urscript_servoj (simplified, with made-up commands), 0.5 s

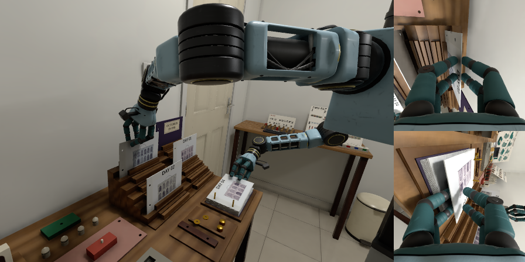R joints 27 9 -57 63 95 -58 -93, 372 122 53, -24 85 -46, -13 45 89, 12, tips 19 -14 131, 19 14 131, -19 14 131, -19 -14 131. L joints 79 84 -89 97 -108 62 43, 505 503 228, 35 16 -92, 83 39 39, 4, tips 18 10 131, 19 -10 131, -19 -11 131, -19 10 131. Torso joints 813. Base. Camera -101 684 454, 78 -56 -28, -56 -83 8
right: servoj([0.4705, 0.1581, -0.9869, 1.1063, 1.6654, -1.0120, -1.6160])
right: rq_move(227)
right: set_thumb([0.019, -0.014, 0.131])
right: set_index([0.019, 0.014, 0.131])
right: set_middle([-0.019, 0.014, 0.131])
right: set_ring([-0.019, -0.014, 0.131])
left: servoj([1.3702, 1.4612, -1.5594, 1.6866, -1.8896, 1.0790, 0.7583])
left: rq_move(245)
left: set_thumb([0.018, 0.010, 0.131])
left: set_index([0.019, -0.010, 0.131])
left: set_middle([-0.019, -0.011, 0.131])
left: set_ring([-0.019, 0.010, 0.131])
set_torso([0.813])
set_base([0.000, 0.000, 0.0000])

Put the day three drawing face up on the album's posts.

right: servoj([0.4521, 0.2201, -0.9262, 1.1422, 1.7345, -1.0678, -1.7303])
right: rq_move(231)
left: servoj([1.5122, 1.3240, -1.6050, 1.4511, -1.6821, 1.3225, 0.5814])
left: rq_move(254)
left: set_thumb([0.018, -0.009, 0.121])
left: set_index([0.019, 0.018, 0.114])
left: set_middle([-0.019, 0.018, 0.114])
left: set_ring([-0.019, -0.019, 0.114])
set_base([0.000, 0.000, -0.0002])
